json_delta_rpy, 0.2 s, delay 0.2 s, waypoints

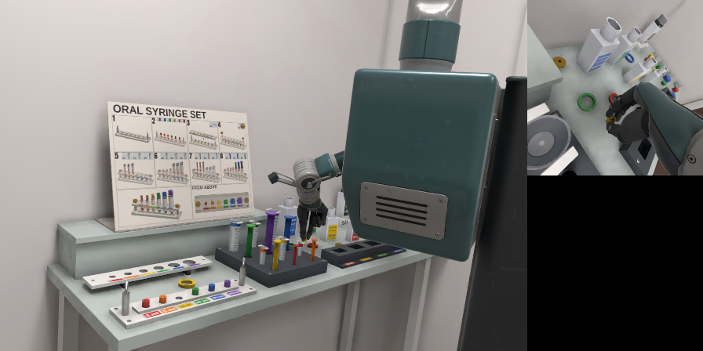R 437 -523 55, 0 1 -100, 15 -99 -1, 5, tips 14 35 124, 24 55 126, 6 56 125, -10 40 63, -21 39 57. Base. Camera -87 645 411, 50 -85 -15, -85 -52 10

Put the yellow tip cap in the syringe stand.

{"arm": {"position": {"x": -2.4, "y": 14.7, "z": 96.3}, "rotation": {"roll": 0.4, "pitch": -0.2, "yaw": 0.0}, "grip": 0.00, "thumb": {"thumb_x": 2.0, "thumb_y": 10.8, "thumb_z": -2.9}, "index": {"index_x": -1.7, "index_y": -7.5, "index_z": -2.1}, "middle": {"middle_x": -0.8, "middle_y": -5.2, "middle_z": -2.2}, "ring": {"ring_x": 0.1, "ring_y": -0.1, "ring_z": -4.4}, "little": {"little_x": 0.2, "little_y": 0.0, "little_z": -3.0}}, "base": {"forward": 0.0, "left": -0.4, "turn_left": 0.0}}
